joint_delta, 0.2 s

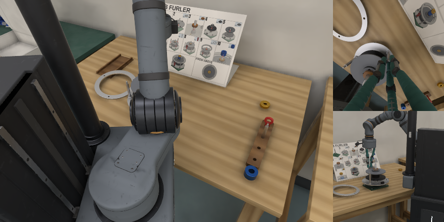R joints -66 -26 28 91 -19 71 99, 112 533 136, -1 1 -100, 46 89 1, 13. Torso joints 697. Base. Camera 174 -219 631, -5 71 -70, 100 1 -6

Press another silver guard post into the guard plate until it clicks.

R499500498500499503500509 B500500500
